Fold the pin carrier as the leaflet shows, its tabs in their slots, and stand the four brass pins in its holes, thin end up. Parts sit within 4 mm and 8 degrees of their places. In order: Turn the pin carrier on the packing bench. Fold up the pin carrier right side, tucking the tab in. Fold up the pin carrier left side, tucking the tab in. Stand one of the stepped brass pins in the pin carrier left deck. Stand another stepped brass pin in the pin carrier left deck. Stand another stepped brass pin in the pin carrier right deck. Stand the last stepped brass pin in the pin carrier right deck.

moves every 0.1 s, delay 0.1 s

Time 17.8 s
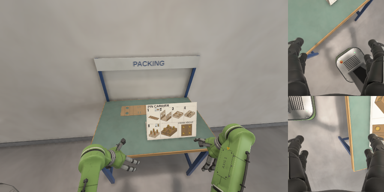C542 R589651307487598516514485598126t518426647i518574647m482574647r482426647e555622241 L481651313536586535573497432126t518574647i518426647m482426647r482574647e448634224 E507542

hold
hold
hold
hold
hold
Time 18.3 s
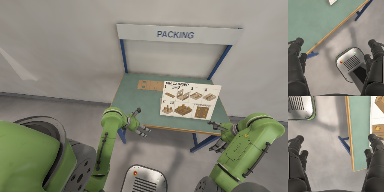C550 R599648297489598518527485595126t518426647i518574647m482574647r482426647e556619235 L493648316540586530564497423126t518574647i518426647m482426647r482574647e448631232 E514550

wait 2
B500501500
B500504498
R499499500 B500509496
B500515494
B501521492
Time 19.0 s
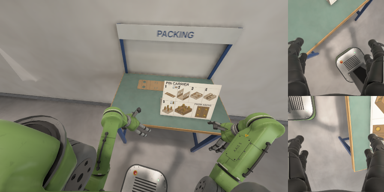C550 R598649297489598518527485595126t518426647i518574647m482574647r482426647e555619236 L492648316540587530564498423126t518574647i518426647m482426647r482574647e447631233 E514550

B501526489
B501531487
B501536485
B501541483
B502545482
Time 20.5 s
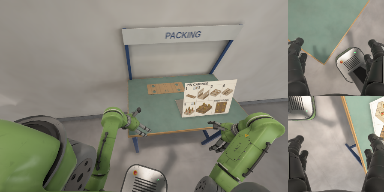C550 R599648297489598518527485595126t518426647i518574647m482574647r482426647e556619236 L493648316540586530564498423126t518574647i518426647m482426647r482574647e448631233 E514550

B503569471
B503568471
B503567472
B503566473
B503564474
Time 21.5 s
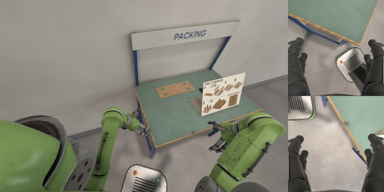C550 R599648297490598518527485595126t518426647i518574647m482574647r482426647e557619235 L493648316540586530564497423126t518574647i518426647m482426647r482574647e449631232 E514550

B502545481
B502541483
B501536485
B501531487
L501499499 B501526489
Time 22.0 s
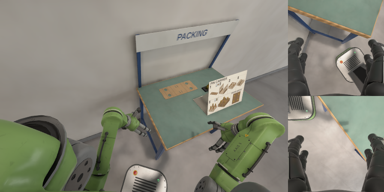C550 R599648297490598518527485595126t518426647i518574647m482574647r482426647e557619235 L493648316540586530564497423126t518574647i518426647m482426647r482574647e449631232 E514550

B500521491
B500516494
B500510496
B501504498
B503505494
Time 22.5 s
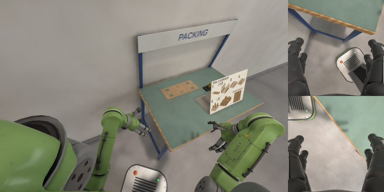C550 R599648297490598518527485595126t518426647i518574647m482574647r482426647e558619235 L493648316540586530564497423126t518574647i518426647m482426647r482574647e449631232 E514550

B508513483
B515523469
B521532456
B527540445
B532547436
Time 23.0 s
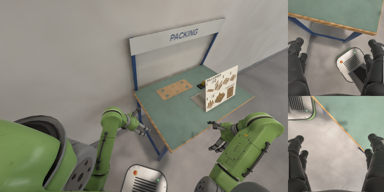C550 R598648298489598518527485595126t518426647i518574647m482574647r482426647e555619237 L491648317540586531564498423126t518574647i518426647m482426647r482574647e447631234 E514550

B535551430
B536552428
B536551428
B534548431
B531544437
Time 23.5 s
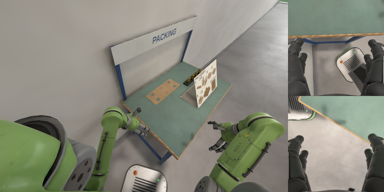C550 R599648297490598518527485595126t518426647i518574647m482574647r482426647e557619235 L493648316540586530564497423126t518574647i518426647m482426647r482574647e449631232 E514550

B526539446
B520531458
B514521471
B507511485
hold
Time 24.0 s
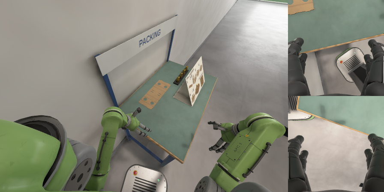C550 R600648296490598518527486595126t518426647i518574647m482574647r482426647e558619234 L493648315540586530564497423126t518574647i518426647m482426647r482574647e450631231 E514550

hold
hold
hold
hold
hold
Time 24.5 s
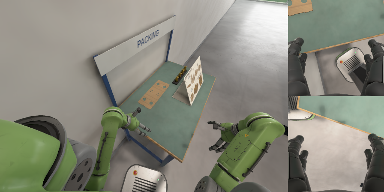C550 R599648297489598518527485595126t518426647i518574647m482574647r482426647e556619236 L492648316540586530564498423126t518574647i518426647m482426647r482574647e448631233 E514550

hold
hold
hold
hold
hold
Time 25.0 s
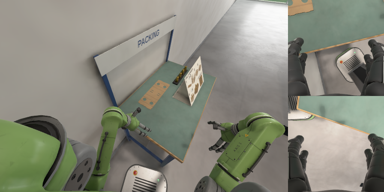C550 R599648297489598518527485595126t518426647i518574647m482574647r482426647e556619236 L492648316540586530564497423126t518574647i518426647m482426647r482574647e448631233 E514550

hold
hold
hold
hold
hold
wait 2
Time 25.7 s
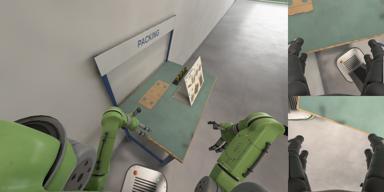C550 R599648297489598518527485595126t518426647i518574647m482574647r482426647e556619235 L492648316540586530564497423126t518574647i518426647m482426647r482574647e448631233 E514550

hold
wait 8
R499500501500499500500t500501500i500499500m500499500r500501500 L500500502501502501500
R498501503500497499500t500503500i500498500m500498500r500502500 L501501505502505503500t500498500i500502500m500502500r500498500
R497503506500494499500t500504501i500494502m500494502r500506502 L502503510503509505500t500495501i500507502m500507502r500493502
R497505509500492499500t500511503i500484504m500484504r500516504 L503504515504513506500t500498500i500502500m500502500r500498500
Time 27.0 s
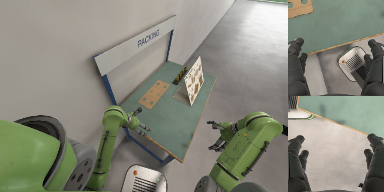C550 R598649298489598517522485596126t518429647i518571647m482571647r482429647e557619236 L493649319539587530558502418126t518572647i518428647m482428647r482572647e449632236 E514550

R497506511500491499500t500503500i500497500m500497500r500503500 L503505517505515507500t500496501i500507502m500507502r500493502
R496506511501490498500t500506501i500491502m500491502r500509502 L503505518506516507500t500489503i500517504m500517504r500483504
R496505511501490498500t500496498i500506497m500506497r500494497 L504505518506516507500t500499500i500501500m500501500r500499500
R496505511500490499500t500501499i500501498m500501498r500499498e502498505 L504505518505517507500t500493502i500510502m500510502r500490502
R496505511501490499500t500501498e502496505 L503505518505517508500t500505498i500492497m500492497r500508497e507505523
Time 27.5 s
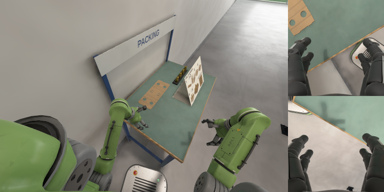C550 R596653305489598515504485599116t518433647i518565648m482565648r482435648e559620239 L495652328536590527529517406112t518566648i518437649m482437649r482563649e453634248 E514550

R496505511501490498500t500505499i500499499m500499499r500501499 L503504518506516508500t500498500i500501500m500501500r500499500
R496506510501490498500t500505499i500497499m500497499r500503499 L503505517505516507500t500489501i500516501m500516501r500484501
R496505510501490499500t500505500i500496500m500496500r500504500 L504504518505517507500t500498499i500499498m500499498r500501498
R496505510500490499500i500496500m500496500r500504500 L503504518505517507500i500495498m500495498r500505498
R495505511500490498500i500495500m500495500r500505500 L503505517505517507500t500498499i500497499m500497499r500503499
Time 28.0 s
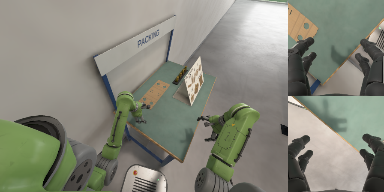C550 R595655310488598514486484598105t518440646i518562647m482562647r482438647e560620242 L497654338531592525498527404099t518560649i518444649m482444649r482556649e456635258 E514550

R495506511501490498500t500501500 L503505517504517506500t500501499i500497498m500497498r500503498
R496505511501490499500t500502500i500496500m500496500r500504500 L504504518504517506500t500496500i500505500m500505500r500495500
R496505510501490499500t500503500i500495500m500495500r500505500 L503504518504517507500t500488500i500517500m500517500r500483500
R496505510501490499500t500503500i500495500m500495500r500505500 L503505517504517507500t500499499i500501499m500501499r500499499
R496506510501490499500t500503500i500495500m500495500r500505500 L504505517504517506500t500497500i500502500m500502500r500498500
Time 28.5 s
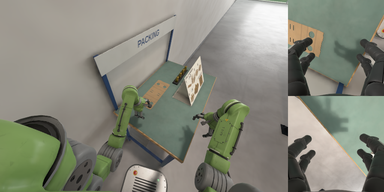C550 R592659317488599512467484593096t518443646i518555647m482555647r482445647e561620246 L499658348527594522463531412090t518554648i518448648m482448648r482552648e460635269 E514550

R496505511501490499500t500505500i500495500m500495500r500505500 L504504518504517506500t500505499i500493499m500493499r500507499
R496505511500490499500t500503500i500495500m500495500r500505500 L504504518504517506500
R495505511500490499500t500505500i500495500m500495500r500505500 L503504518504518506500t500500499i500499499m500499499r500501499
R496505511501490499500t500503500i500495500m500495500r500505500 L503504518503518506500
R496506510501490499500t500506500i500495500m500495500r500505500 L504504517503517506500t500497500
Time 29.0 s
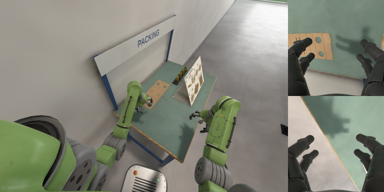C550 R590663324488599510448485584082t518450646i518548647m482548647r482452647e562620251 L501661359523596519430529434096t518556646i518444647m482444647r482556647e464634281 E514550

R496505510501490499500t500503500i500495498m500495498r500505498 L504505517503517505500t500496500i500502500m500502500r500498500
R496505510501490499500t500505500i500495496m500495496r500505496 L503505517503518505500t500491501i500510501m500510501r500490501
R495505510501490499500t500503500i500496495m500496495r500504495 L503504518503518505500t500499500i500501500m500501500r500499500
R496505511501490499500t500506496i500495493m500495493r500505493 L504504518503518505500t500493500i500513500m500513500r500487500
R496505511501490499500t500504497 L504504517503518506500t500503499i500500499m500500499r500500499
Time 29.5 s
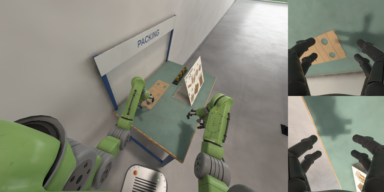C550 R588666330487599509432485572067t518456646i518540641m482540641r482460641e563620256 L504664369519597516410524464085t518550647i518450647m482450647r482550647e468631291 E514550

R496505510501490499500t500505493i500495493m500495493r500505493 L503504517503517506500t500501500i500504500m500504500r500496500
R496505510501490500500t500505493 L503504517502518505500t500490500i500515499m500515499r500485499
R496505511501490500500i500496493m500496493r500504493 L503504517502518505500t500498500i500500499m500500499r500500499
R495506511501490499500t500504495 L503504518502518505500t500497500i500502500m500502500r500498500
R495505510501490499500t500503495i500496496m500496496r500504496 L504505518502518504500i500493500m500493500r500507500
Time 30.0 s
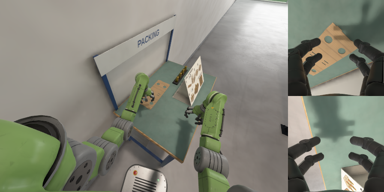C550 R586670336487599507419485557053t518464637i518533632m482533632r482467632e564620261 L506667379514598513401514497072t518546647i518457646m482457646r482543646e472626301 E514550

R496505510500490499500t500503496 L503504518501518504500i500497500m500497500r500503500
R496505511501490499500t500503496i500495500m500495500r500505500 L503504517501518505500t500498500i500499500m500499500r500501500
R496505511501491500500t500504497i500496500m500496500r500504500 L504504517502518504500t500497500i500505500m500505500r500495500
R496505510501491500500t500504498i500495500m500495500r500505500 L503504516502518504500t500493499i500512499m500512499r500488499
R497504507501491500500t500504499 L502503513501516504500t500498500i500503500m500503500r500497500
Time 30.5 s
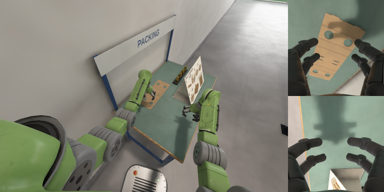C550 R584673342487599505410486541042t518469631i518528631m482528631r482472631e565619267 L508670389510599511405506532068t518543647i518459646m482459646r482541646e475619310 E514550

R497503505501492500500t500503500i500496500m500496500r500504500 L502502510501515503500t500493500i500509499m500509499r500491499
R498502504501493499500t500504500i500499500m500499500r500501500 L502501508501514503500t500501497i500496497m500496497r500504497
R498503504501493499500t500505499i500494498m500494498r500506498 L501502507500513503500t500497499i500502499m500502499r500498499
R498507504500494500500t500502500i500498500m500498500r500502500 L501507508500511502500t500503497i500495497m500495497r500505497
R498511504500495500500 L501511508501508502500t500497500i500504499m500504499r500496499
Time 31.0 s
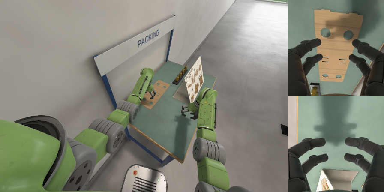C550 R583676346486599504405486529031t518475630i518522630m482522630r482478630e565618270 L509673395507599508417501555061t518539645i518462644m482462644r482538644e478611317 E514550

R498512502t500506498i500491497m500491497r500509497 L500511505501504501500t500491498i500513497m500513497r500487497
R499509500t500502500i500500501m500500501r500500501 L500509501t500501499i500497499m500497499r500503499
R499504498t500503500i500496499m500496499r500504499 L499505499
Rt500499502i500505502m500505502r500495502
Ri500503501m500503501r500497501
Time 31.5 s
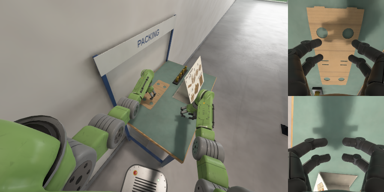C550 R583680346486599504405486526025t518478630i518519630m482519630r482481630e565619271 L509677397506599509419500558063t518540643i518461643m482461643r482539643e478609318 E514550

hold
hold
hold
hold
L499498497
hold
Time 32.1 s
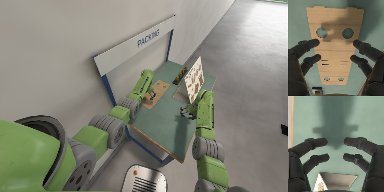C550 R583680346486599504405486526028t518478631i518522631m482522631r482478631e565619270 L509677397506599509418500558066t518541643i518459642m482459642r482541642e478610318 E514550

hold
hold
R499499499
R499501499 L499501498e501501502
R499508499e500505501 L499508498e501507502
R499516498e500513501 L499516498e501514503
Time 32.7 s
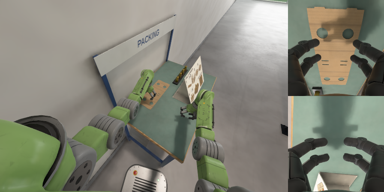C550 R583680346486599504405486526028t518478631i518522631m482522631r482478631e565620271 L509677396506599509418500558066t518541643i518459642m482459642r482541642e478611318 E514550

R500521499e501519502 L499520499e501518503
R500520500e501521502 L500520499e501519503
R500515499e501518502 L500516499e501516502
R499508499 L499508498e501508502
L499501498e501500502
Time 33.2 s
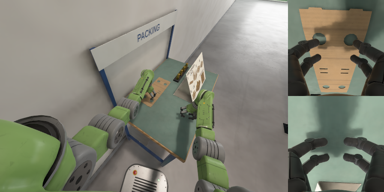C550 R583680346486599504405486526028t518478631i518522631m482522631r482478631e565619270 L509677396506599509418500558066t518541643i518459642m482459642r482541642e478610318 E514550

Le501497502
hold
hold
R500500499 L502502501
L504505503
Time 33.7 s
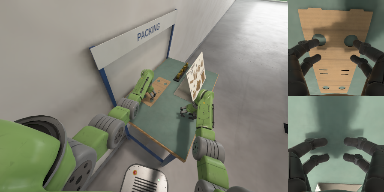C550 R583680346486599504405486526028t518478631i518522631m482522631r482478631e565619271 L509677397506599509418500558066t518541643i518459642m482459642r482541642e479609319 E514550

L504509503
L503514502500500500500
L502513500
L500509498t500503503i500497504m500497504r500503504
L499504497
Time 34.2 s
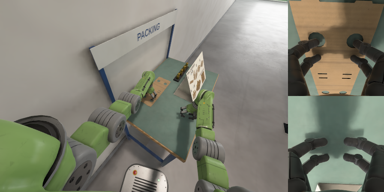C550 R583680346486599504405486526028t518478631i518522631m482522631r482478631e565619270 L511683398506599508418500558066t518541643i518459642m482459642r482541642e481602322 E514550

L499504497t500504504i500496505m500497504r500503504
Lt500503502
R500500501 Lt500504502i500493503m500497501r500503501
L498506496i500492502m500497501r500504501
L497506495t500506501i500489502m500495501r500506501
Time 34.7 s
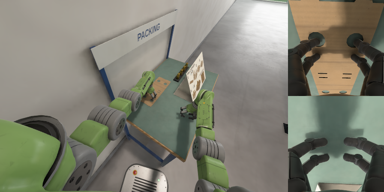C550 R583680347486599504405486526028t518478631i518522631m482522631r482478631e565619272 L512682400506599508419500558068t519543647i518460646m482456647r482543647e481601324 E514550

L494506490500500500500t500507500i500487501m500497500r500504500
L489505484t500508499i500484500m500497499r500505499
L485505478500501501500t500504499i500483500m500497499r500505499
L482505474500502501500i500486499r500503499
L480504472500502501500r500501500
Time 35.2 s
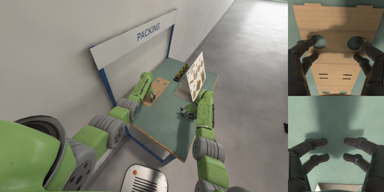C550 R583680346486599504405486526028t518478631i518522631m482522631r482478631e565619270 L507682393507599508419501559086t518550647i518448647m482451647r482551647e476617314 E514550

L479504471500503501500
L479504471500505501500i500494499r500499500
L479504470500506501500t500504499i500496499
L479504470499508501500t500502499m500502500r500498500
L480504469499509501500t500497500i500505501m500507500r500493500
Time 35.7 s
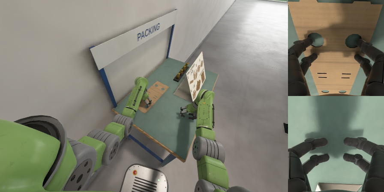C550 R583680346486599504405486526028t518478631i518522631m482522631r482478631e565619271 L498682381508599509423500564088t518548647i518444647m482450647r482551646e470628302 E514550

L482503470500511501500t500493500i500512501m500513500r500487500
L484503471499513501500t500492500i500514501m500513500r500487500
L487504474499515501500t500502500i500503500m500498500r500502500
L490504477500516501500t500508500m500490500r500510500
L493504480500516501500t500510500i500494500
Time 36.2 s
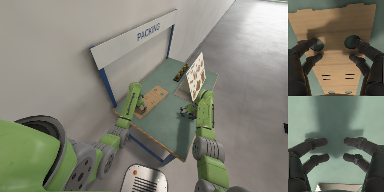C550 R583680346486599504405486526028t518478631i518522631m482522631r482478631e565619271 L490682366509599506441501580073t518544646i518455647m482459647r482541647e464637289 E514550

L496504482500516501500t500505500i500494500r500507500
L499504485500516501500i500492500r500504500
L501503487500516501500t500503500i500490500r500501500
L503503488500516501500i500489500
L506503490500516500500i500487500
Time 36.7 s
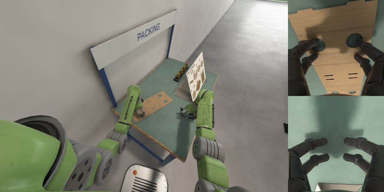C550 R583680346486599504405486526028t518478631i518522631m482522631r482478631e565619271 L490682359510599503466500594077t518549647i518456646m482450647r482551647e463638285 E514550

L508503492500516500500t500504500i500486500
L510503493500516500500i500485500
L511503493500516500500t500505500i500484500
L514503494500515500500i500483500
L515503495500515499500t500504500i500486499
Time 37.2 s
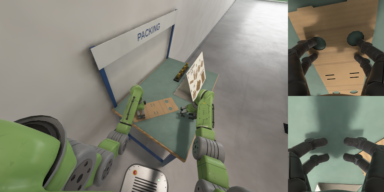C550 R583680346486599504405486526028t518478631i518522631m482522631r482478631e565619271 L495682357510600500494501600082t519550647i518452647m482450647r482551646e466637286 E514550

L516503496500515499500t499505500i500486499
L519503497501516499500
L520503498500516499500
L520503498500514499500t499508499i500491499
L518503498500513499500
